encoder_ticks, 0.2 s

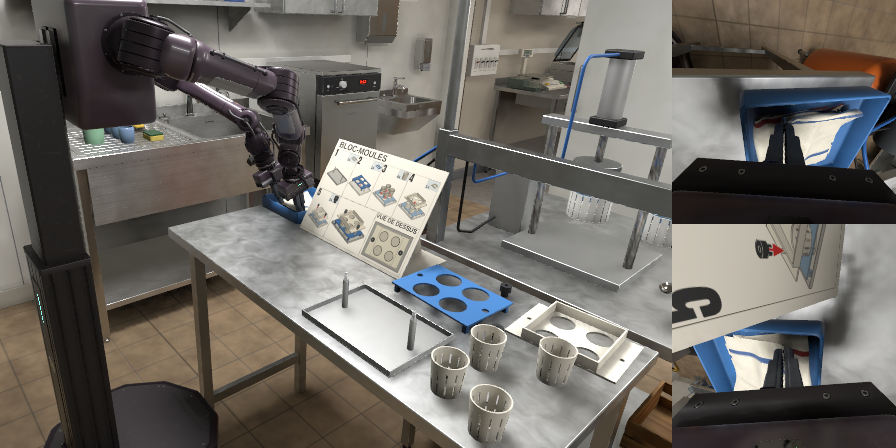R joints 73 13 -113 61 -40 -11 47, 598 -49 894, 31 14 -94, -95 -1 -32, 2. L joints 66 19 -102 61 -40 -13 36, 600 57 892, 31 -22 -93, 95 1 31, 2. Torso joints 910. Base. Camera -347 -1293 1501, 61 69 -39, 76 -65 4
2875,2197,758,2740,1593,1920,2577,2,2803,2263,889,2746,1598,1904,2456,2,910,0,0,2048

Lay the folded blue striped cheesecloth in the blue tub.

2874,2194,761,2735,1589,1924,2579,19,2804,2262,890,2744,1593,1909,2456,19,910,0,0,2048
